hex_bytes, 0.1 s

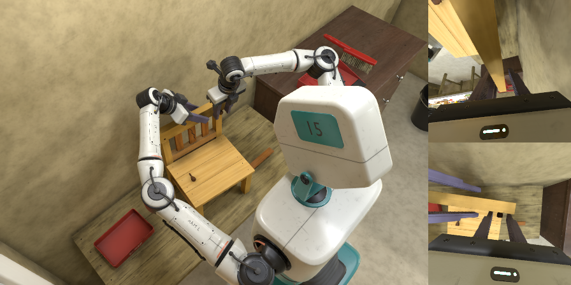R 15 975 808, -11 98 16, 83 0 56, 40. L -63 967 793, 55 74 38, -56 0 83, 52. Base. Camera 1321, -1 82 57, 100 1 0

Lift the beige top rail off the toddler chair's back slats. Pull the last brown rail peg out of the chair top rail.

800800800800800800FFF800800800800800800E7F800800800
